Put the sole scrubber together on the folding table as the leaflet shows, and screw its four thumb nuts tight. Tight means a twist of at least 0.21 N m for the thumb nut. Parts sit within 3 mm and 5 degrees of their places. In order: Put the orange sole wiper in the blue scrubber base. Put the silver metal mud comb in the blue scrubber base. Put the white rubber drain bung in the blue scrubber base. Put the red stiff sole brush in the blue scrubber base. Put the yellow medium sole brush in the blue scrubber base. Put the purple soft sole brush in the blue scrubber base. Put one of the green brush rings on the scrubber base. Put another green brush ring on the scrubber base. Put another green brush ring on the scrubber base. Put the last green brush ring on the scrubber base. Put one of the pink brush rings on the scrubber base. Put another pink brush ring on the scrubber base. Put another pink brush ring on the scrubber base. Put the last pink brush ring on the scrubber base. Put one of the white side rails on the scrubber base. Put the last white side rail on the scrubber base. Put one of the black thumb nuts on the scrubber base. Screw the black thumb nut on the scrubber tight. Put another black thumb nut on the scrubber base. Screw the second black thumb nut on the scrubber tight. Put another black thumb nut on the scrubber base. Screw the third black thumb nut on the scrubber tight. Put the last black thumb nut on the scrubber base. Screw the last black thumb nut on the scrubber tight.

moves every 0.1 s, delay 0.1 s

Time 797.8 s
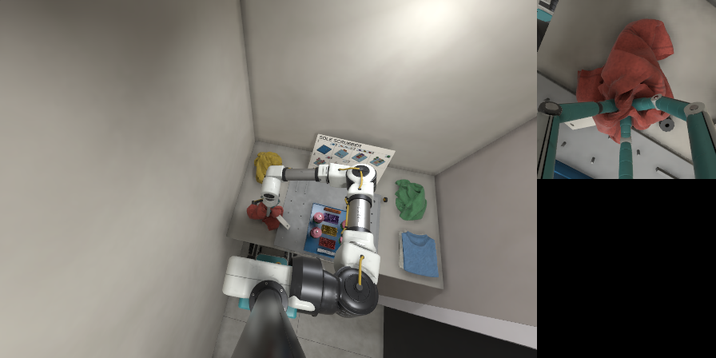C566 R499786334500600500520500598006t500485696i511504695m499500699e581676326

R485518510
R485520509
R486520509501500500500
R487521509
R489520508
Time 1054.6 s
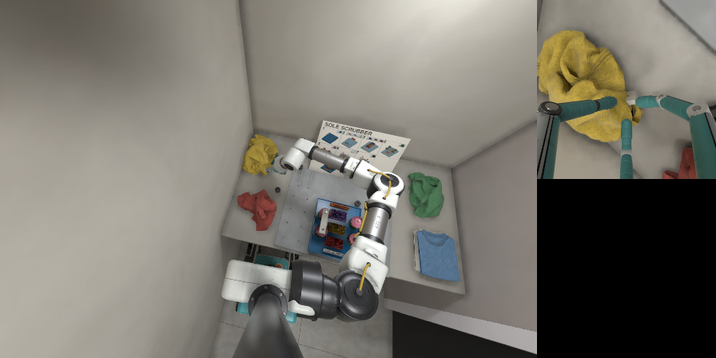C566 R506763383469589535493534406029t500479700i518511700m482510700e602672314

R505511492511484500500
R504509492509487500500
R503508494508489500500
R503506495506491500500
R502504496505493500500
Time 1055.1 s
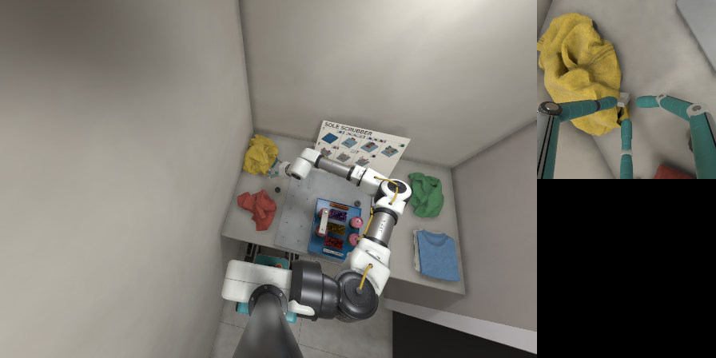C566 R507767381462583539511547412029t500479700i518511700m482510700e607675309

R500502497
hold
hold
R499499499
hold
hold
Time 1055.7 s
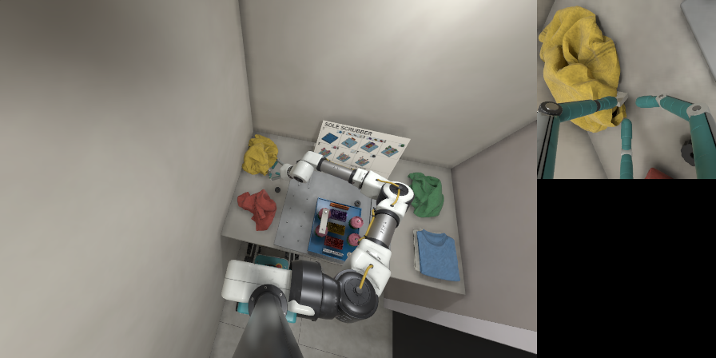C566 R507768380460582540515550415029t500479700i518511700m482510700e608676308

Rt500508500i493496500m494503500
hold
hold
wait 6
R498500500501500499500
R497501501502501498500
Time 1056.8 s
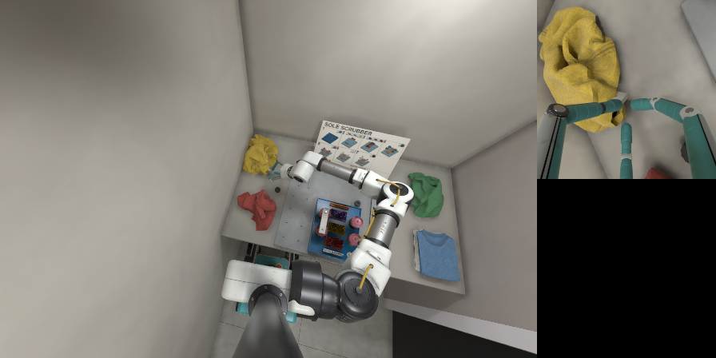C566 R507768380460582540515550415022t500487700i511507700m477513700e608676308

R496503503503501496500
R495505504504502495500
R494507505504502495500
R493508506505503494500
R493507508505503495500e486504509
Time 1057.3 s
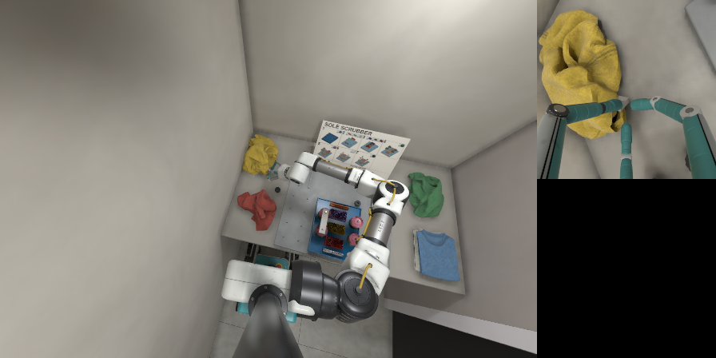C566 R506770382465582545516553417022t500487700i511507700m477513700e604677311

R492506509505502495500
R492505509
R491504509502501498500
R491504508
R492503507
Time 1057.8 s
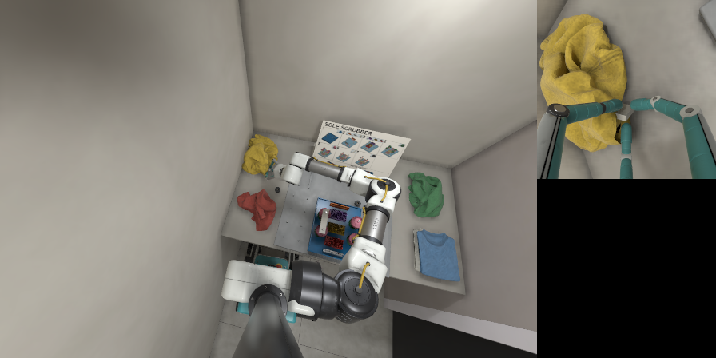C566 R504772387470582549517556419022t500487700i511507700m477513700e599678314

R493502506
R494501504
R495501503
R496501502
hold
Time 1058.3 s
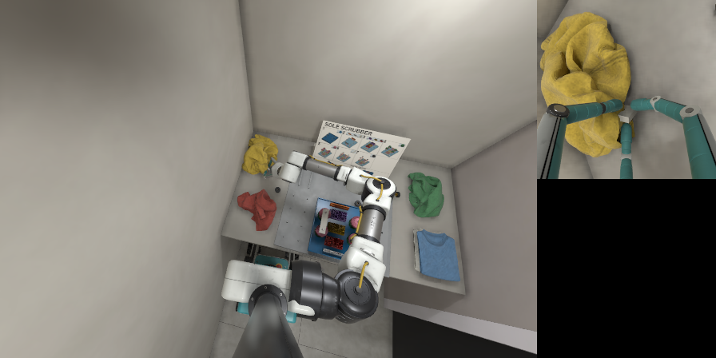C566 R502773389470582550517556419022t500487700i511507700m477513700e597679315

hold
R498499499
hold
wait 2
R499499499501498498500
R499499498502495496500
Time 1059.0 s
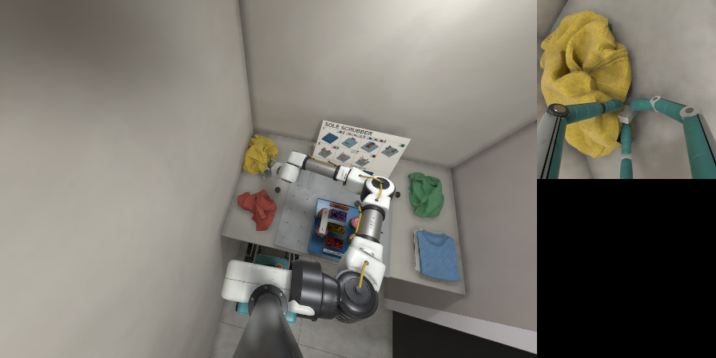C566 R502773389470582550517556419022t500487700i511507700m477513700e596679315

R499498497504491494500
R500498497505489493500
R500497496506486491500
R500497496506485490500
R500497496506484489500e498484506
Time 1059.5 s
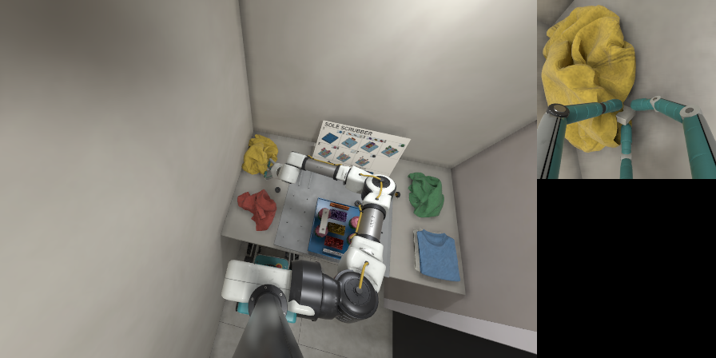C566 R502773388471581550533558426022t500487700i511507700m476513700e596677316

R500497496506484489500
R500497497506484490500
R500498497506485491500
R499497497505488492500
R500498497504490493500
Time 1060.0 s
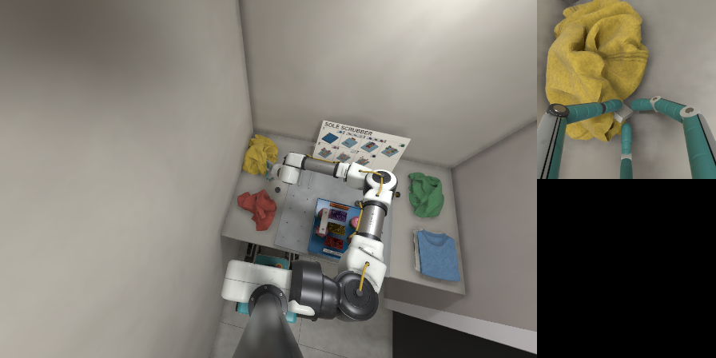C566 R502772387471581551557557442022t500487700i511507700m476513700e595671318

R499498498503492495500
R499498498502494496500
hold
hold
R499499499
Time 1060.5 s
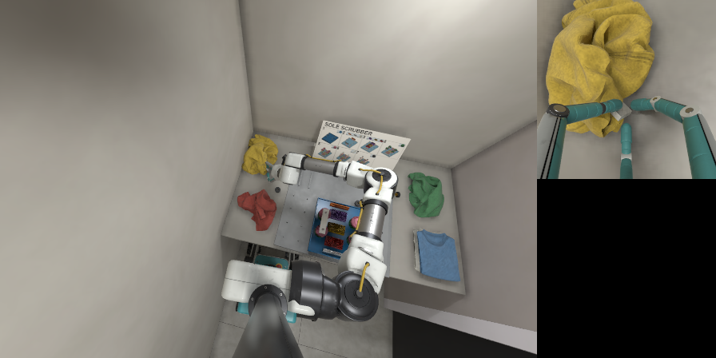C566 R502771387471581551565556448022t500487700i511507700m476513700e595669319

hold
hold
Rt500490500i510505500
Rt500480504
Rt500480504i510506500
Rt500480503i505503500
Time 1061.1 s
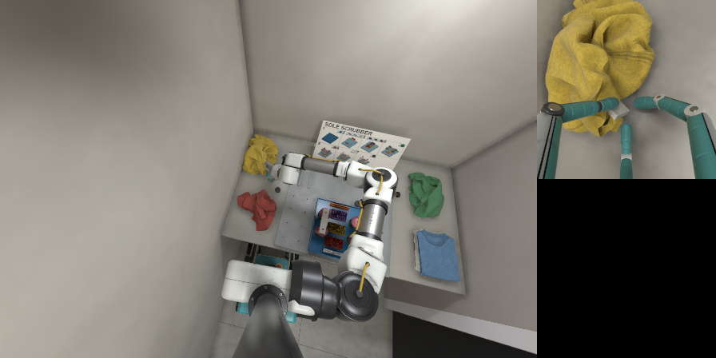C566 R502771387471581551565556448038t500473702i520511700m476513700e595669319

Rt500480502
Rt500480501
Rt500479500
Rt500479499
Rt500479498
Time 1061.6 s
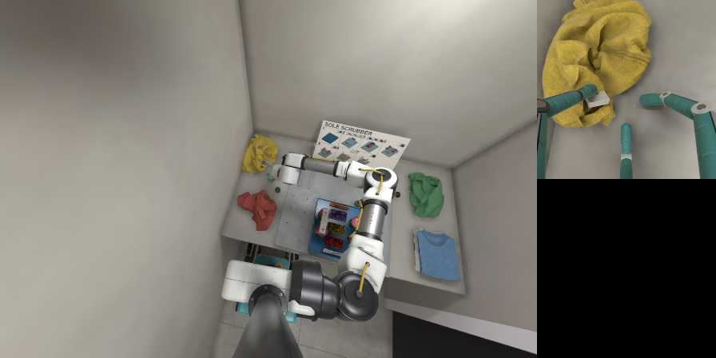C566 R502771387471581551565556448062t500441705i523513700m476513700e595669319

Rt500480497
Rt500484497
Rt500488498
Rt500491499
Rt500493499
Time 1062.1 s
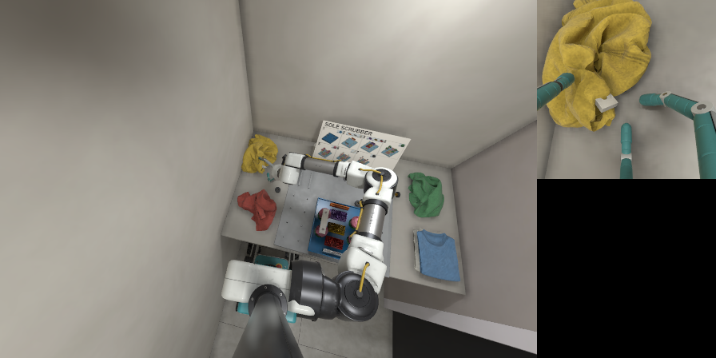C566 R502771387471581551565556448080t500415701i523513700m476513700e595669319

Rt500484495i498499500m502499500
Rt500484495
Rt500486495
Rt500491497
Rt500495498
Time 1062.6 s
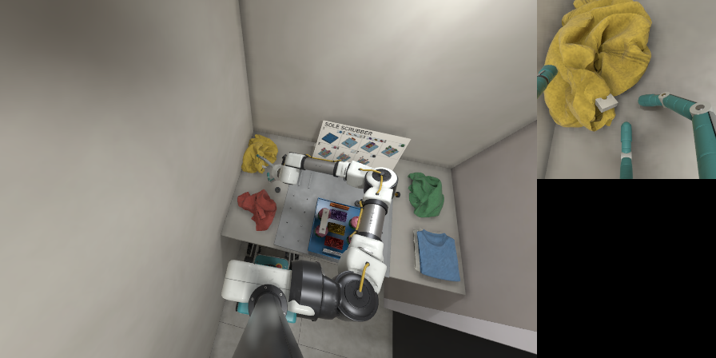C566 R502771387471581551565556448092t500393695i521512700m478512700e595669319

hold
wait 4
R497498499501501500500
R495497499502501499500
R492495499503502499500
R490493499504503498500
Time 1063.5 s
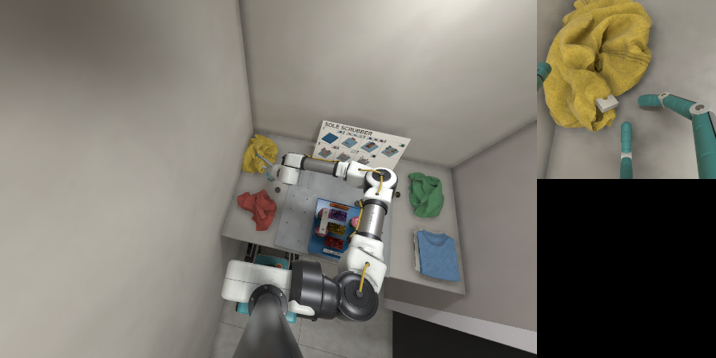C566 R501771387472581552564556448094t500389694i521512700m478512700e594670319

R488492499504504498500
R486490500505505497500
R486490501506505497500
R485491500506505498500e485503506
R487496502505504498500
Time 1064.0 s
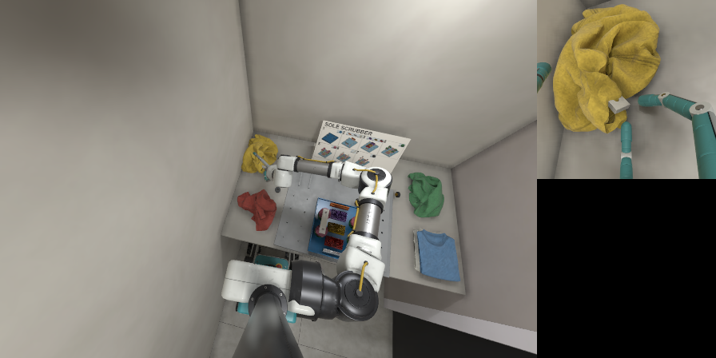C566 R497768388477578558563557448094t500389694i521512700m478512700e590672321

R488501504503503499500
R491506506
R493508506
R495507505
R496505504
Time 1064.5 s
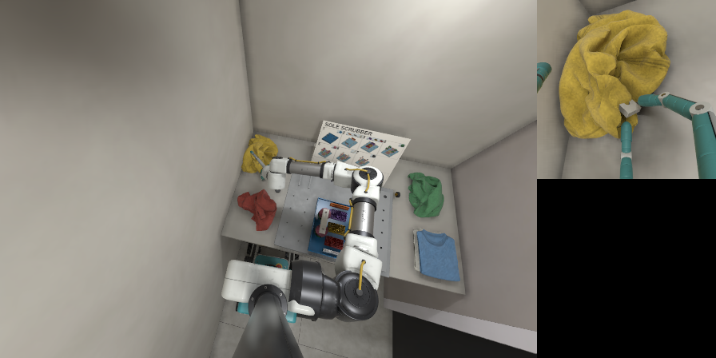C566 R494769390480576562562558448094t500389694i521512700m478512700e585674323

R497503503
R497502501
hold
hold
R499500500
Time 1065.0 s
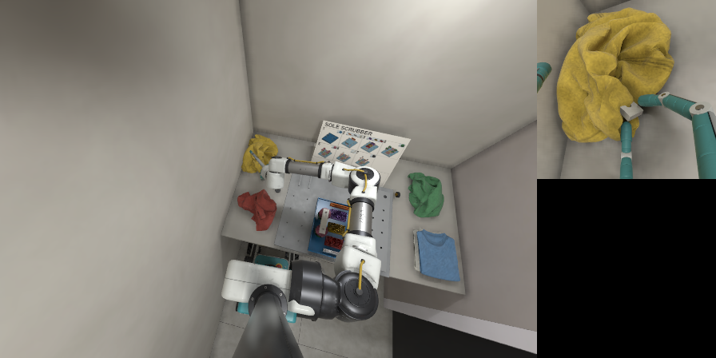C566 R493771391480576562562558448094t500389694i521512700m478512700e584675323

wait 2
R499499499
Ri488493498m512493498
hold
Ri488493498m512493498
Ri489493498m512494498
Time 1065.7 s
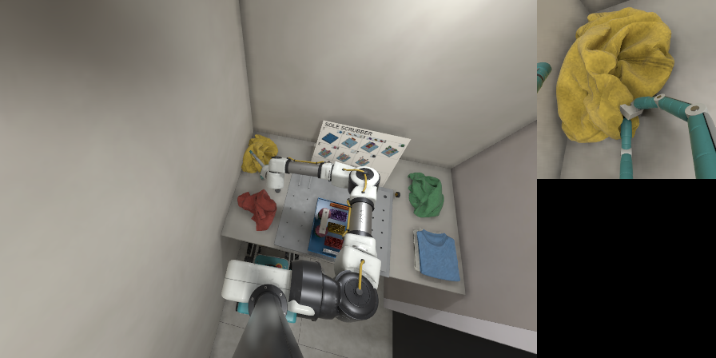C566 R493771391480576562562559448078t500389694i511506698m489506698e584675323

Ri489494498m512494498
Ri487494497m513495497
Rm516496495
Rm519497493
Rm521500493
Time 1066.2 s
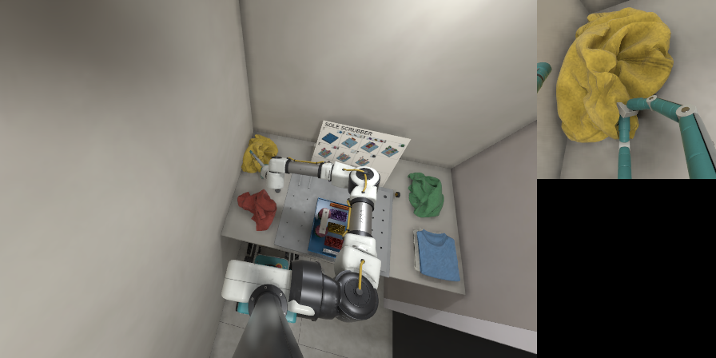C566 R493771391480576562562559448073t500389694i510502699m492501699e584675323

Rm522502492
hold
hold
hold
hold
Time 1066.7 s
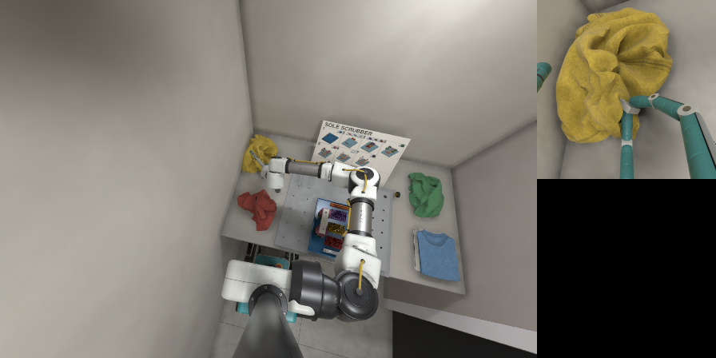C566 R493771391480576562562559448073t500389694i513503701m497502697e584675323

R499497499500500501500
R499494499500500502500
R500490499499500504500
R500487500499500505500
R501484500498500506500
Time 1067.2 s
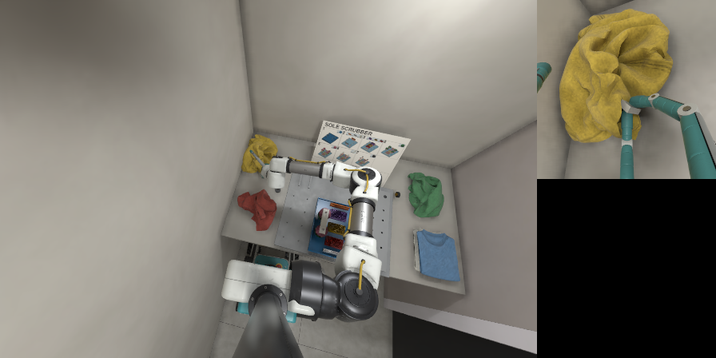C566 R493769391478576561560560447073t500389694i514503701m497503697e586674322

R501483500498499507500
R501482500498499507500
R502481500499499508500
R502481500498499508500e516490494
R501481499498499508500
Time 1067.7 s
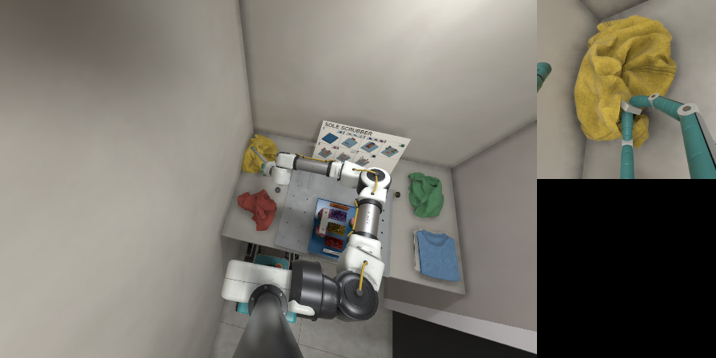C566 R494762391470575559554565446073t500389694i514503701m498503697e592672320

R501481499498499508500
R500482498498500508500
R501482499499500507500
R501483500499500507500
R501485500499499506500
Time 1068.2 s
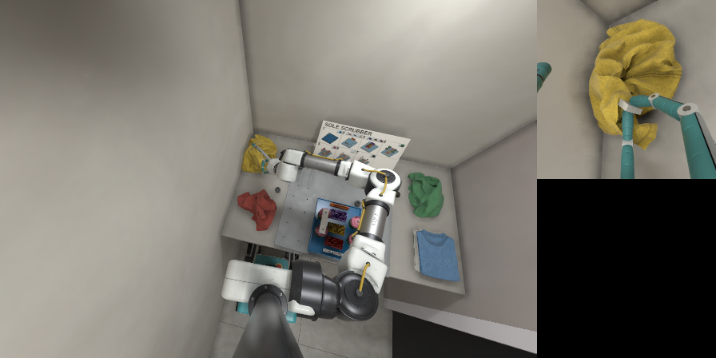C566 R494755391462573557547569445073t500389694i514503701m498503697e598669317

R500488500499499505500
R499491499
R499493499499500503500
hold
R499497499
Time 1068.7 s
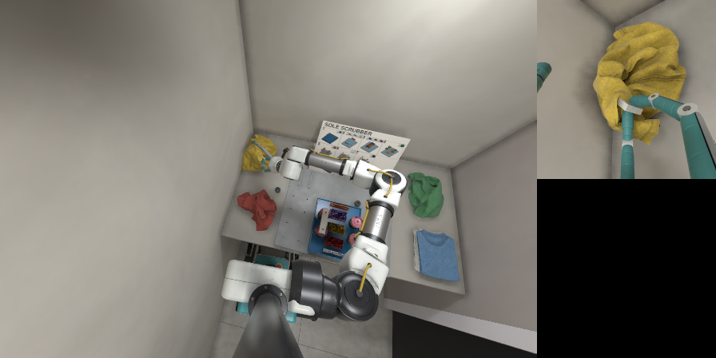C566 R493752391458571556544570444073t500389694i514503701m498503697e600668316

R499498499500500500500
hold
hold
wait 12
R500499499498501501500
R500498499496502502500e500492502
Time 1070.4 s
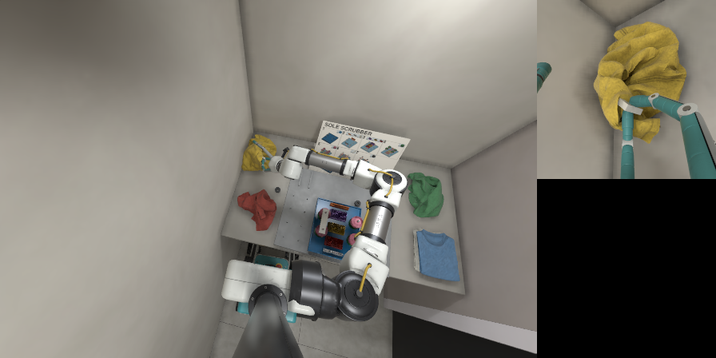C566 R493751391457571556543570443073t500389694i514503701m498503697e600668316

R501496499492503503500
R501495499489503504500
R502494499487504504500
R503495499486505505500
R503494500485505506500
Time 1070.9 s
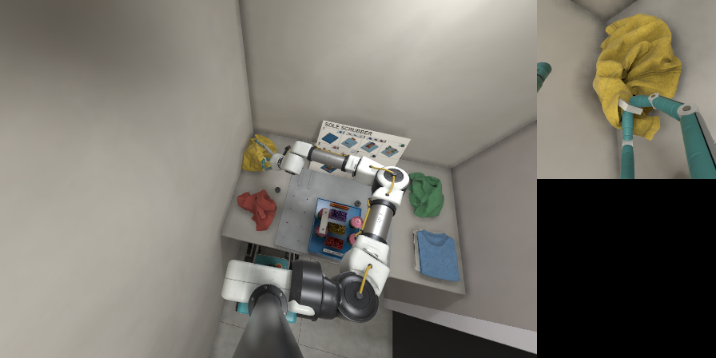C566 R495750390456577547537563432073t500389694i514503701m498503697e600663317

R503495500484506506500
R503495500484505506500
R503495499484506506500
R503495499484506506500
R503496499484506506500
